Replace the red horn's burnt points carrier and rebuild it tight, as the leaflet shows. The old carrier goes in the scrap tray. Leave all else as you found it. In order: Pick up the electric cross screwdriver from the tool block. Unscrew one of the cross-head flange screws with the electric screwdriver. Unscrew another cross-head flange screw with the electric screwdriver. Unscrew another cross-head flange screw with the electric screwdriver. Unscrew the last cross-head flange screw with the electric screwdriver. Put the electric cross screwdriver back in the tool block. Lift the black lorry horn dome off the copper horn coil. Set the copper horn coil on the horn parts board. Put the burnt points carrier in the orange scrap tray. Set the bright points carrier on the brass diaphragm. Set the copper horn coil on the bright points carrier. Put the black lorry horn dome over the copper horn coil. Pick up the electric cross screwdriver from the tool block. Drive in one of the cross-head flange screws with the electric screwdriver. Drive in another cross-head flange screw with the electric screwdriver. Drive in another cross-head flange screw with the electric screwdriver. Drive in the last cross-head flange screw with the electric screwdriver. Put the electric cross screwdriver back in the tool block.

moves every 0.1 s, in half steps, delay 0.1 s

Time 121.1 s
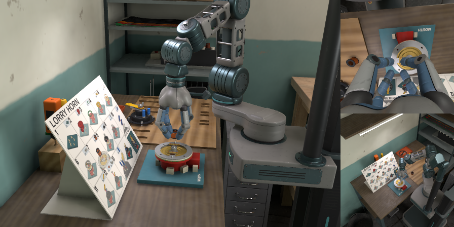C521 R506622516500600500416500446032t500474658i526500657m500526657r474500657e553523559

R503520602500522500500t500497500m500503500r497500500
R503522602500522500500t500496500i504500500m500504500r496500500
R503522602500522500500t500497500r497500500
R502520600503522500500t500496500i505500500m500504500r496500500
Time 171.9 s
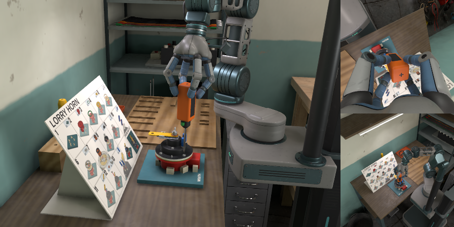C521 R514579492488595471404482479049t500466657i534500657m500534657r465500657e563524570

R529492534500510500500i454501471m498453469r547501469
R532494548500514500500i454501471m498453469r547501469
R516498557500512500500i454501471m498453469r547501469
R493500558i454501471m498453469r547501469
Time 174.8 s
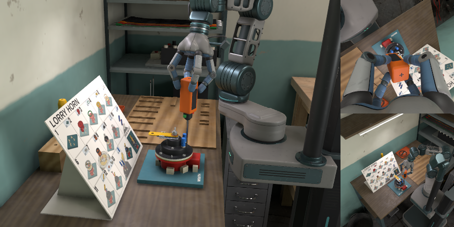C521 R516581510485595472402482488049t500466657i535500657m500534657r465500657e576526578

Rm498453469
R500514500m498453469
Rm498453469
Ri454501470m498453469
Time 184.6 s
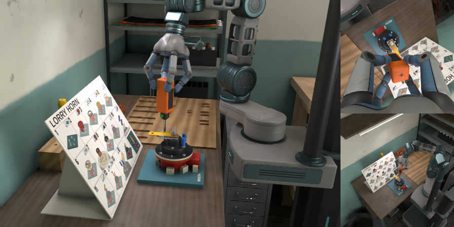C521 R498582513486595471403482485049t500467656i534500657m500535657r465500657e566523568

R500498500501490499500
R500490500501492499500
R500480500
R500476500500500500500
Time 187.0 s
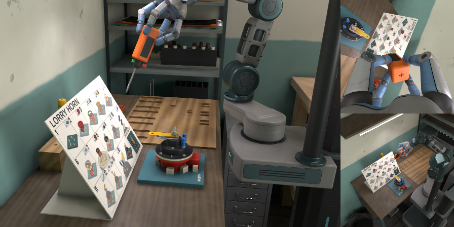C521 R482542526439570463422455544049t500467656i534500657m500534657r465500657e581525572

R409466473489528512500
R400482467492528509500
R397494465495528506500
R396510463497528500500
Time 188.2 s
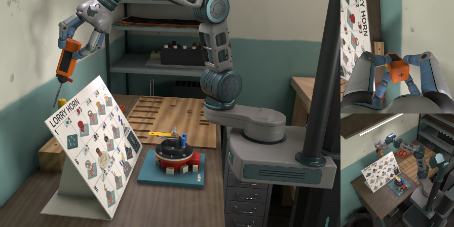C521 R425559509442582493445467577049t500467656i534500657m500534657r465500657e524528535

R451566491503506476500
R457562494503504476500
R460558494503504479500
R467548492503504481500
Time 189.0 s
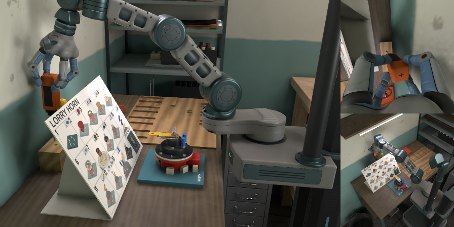C521 R411580507468595499442481579049t500467656i534500657m500534657r465500657e498542514

hold
hold
hold
R501498501
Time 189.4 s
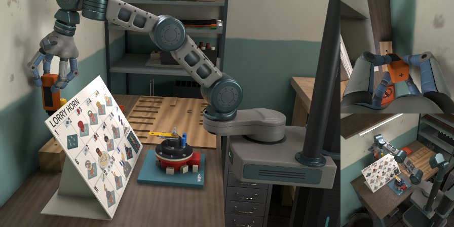C521 R411580507467594499442481579049t500467656i534500657m500534657r465500657e499542513

hold
R501498501
hold
hold
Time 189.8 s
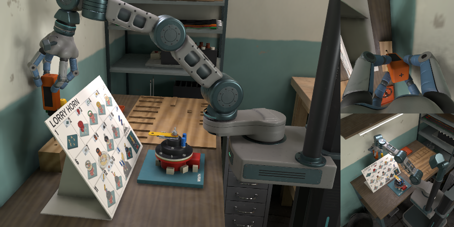C521 R411580507467595499442481579049t500467656i534500657m500534657r465500657e499542513

R500512500e494504522
R497528500500500497500t500529486i454501471m500453470r547501470e491510535
R498540506e492516542
R499544501
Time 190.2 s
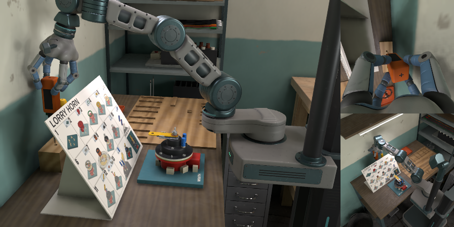C521 R411583507468595500442481579049t500467656i534500657m500534657r465500657e498543516

R501550499
R501552501
R501546501
R501536501
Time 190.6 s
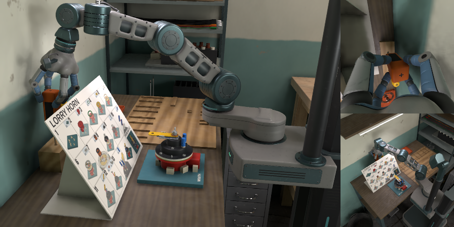C521 R411595507469595500442481579049t500467656i534500657m500534657r465500657e497550526

R500520500
hold
hold
hold
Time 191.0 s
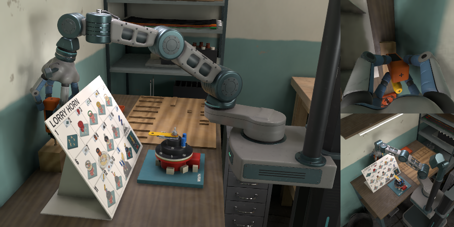C521 R411599507468595499442481579049t500467656i534500657m500534657r465500657e497551527

R501500501t500523490i463501480m500463480r537501480
Rt500508497i486500495m500486495r514500495
Rt500499500i501500500m500501500r499500500
Rt500497500i503500500m500503500r497500500
Rt500495500i505500500m500505500r495500500
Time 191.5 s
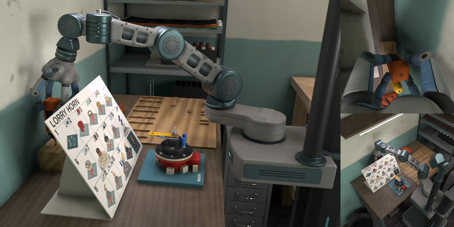C521 R411599507468595499442481579054t500464656i537500657m500537657r463500657e497552528

Rt500493501i507500500m500507500r493500500
Rt500494501
Rr497500500
Ri501500500m500501500
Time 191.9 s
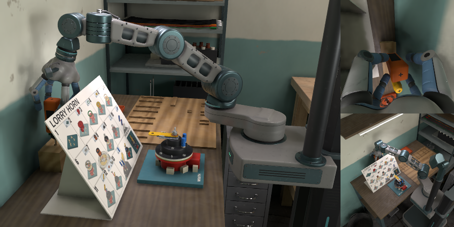C521 R411599507468595499442481579067t500457657i543500657m500543657r457500657e497551527

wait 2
R501478499
R501454499
R504436498
R507432501
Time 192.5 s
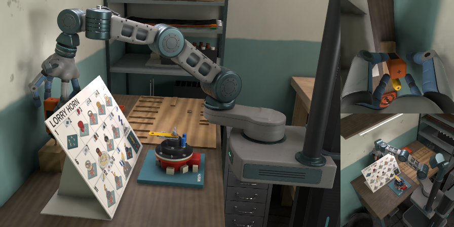C521 R411595507468595499442481579068t500457657i543500657m500544657r457500657e497549526

R516426503500496503500t500498500i502500500m500501500r498500500
R537420504500486508500
R560416511501480511500t500496500i504500500m500503500r496500500
R576418514499476513500m500503500
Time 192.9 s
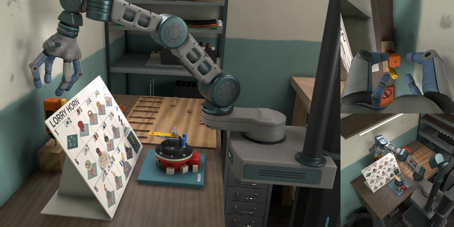C521 R414579507466594497439480576069t500456657i545500657m500544657r456500657e502540522

R581428508501474511500t500495500i504500500m500505500r495500500
R587446505500474508500
R588460503502476504500t500495500i505500500m500506500r495500500
R587476502503480503500
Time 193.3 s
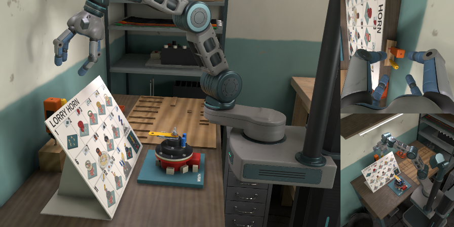C521 R433563509458590490427473563079t500451657i549500657m500549657r451500657e524529538

R582488498503482500500t500495500i506500500m500506500r495500500
R582496498504482498500m500504500
R577498501503484497500t500496500i505500500m500504500r495500500
R564500498503488497500
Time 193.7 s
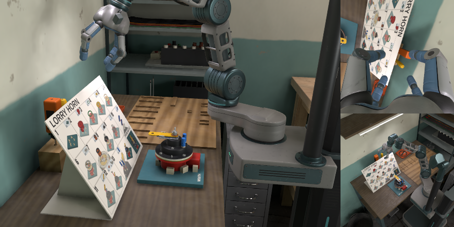C521 R451561509458590487420470552090t500446657i554500657m500554657r446500657e538525547

R544500499501492499500
R523500499501494499500
hold
hold
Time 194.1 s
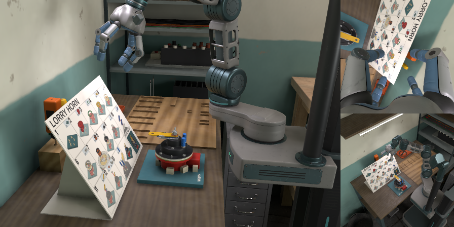C521 R459561509460590486417470546093t500444657i556500657m500556657r443500657e543524550

hold
hold
hold
hold
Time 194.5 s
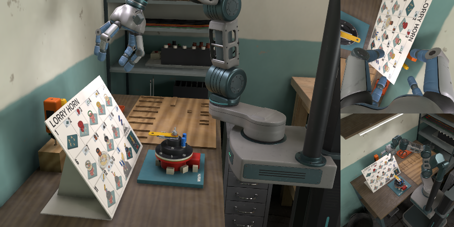C521 R459561509460591486417470546093t500444657i557500657m500556657r443500657e543524550

hold
hold
hold
hold
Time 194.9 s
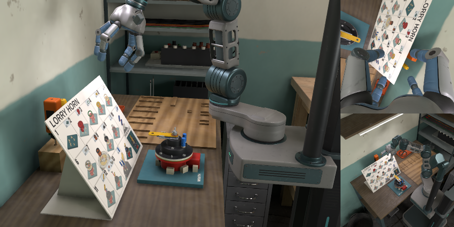C521 R459561509460591486417470546093t500444657i557500657m500556657r443500657e542524550

hold
hold
hold
hold
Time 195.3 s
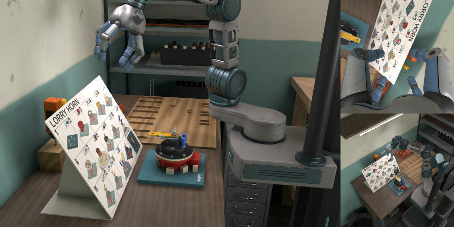C521 R459561509460591486417470546093t500444657i557500657m500556657r443500657e542524550

done
